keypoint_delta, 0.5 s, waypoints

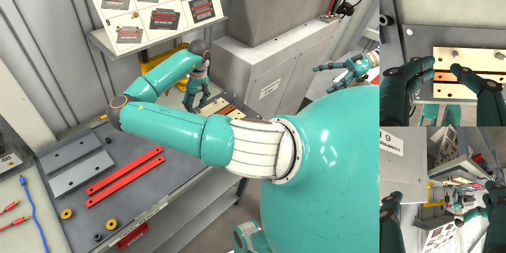R 526 532 728, -83 56 2, -2 0 -100, 126, tips 0 -75 146, 12 74 147, -12 74 147. L 28 594 638, 0 100 0, 78 0 63, 23, tips 0 21 145, 12 -20 146, -12 -20 147. Base. Camera 683, 0 74 67, 100 0 0

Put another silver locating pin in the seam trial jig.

R500500500500501500500500500t500500500i500500500m500500500 L415505434500500499500500499t500500500i500500500m500499500
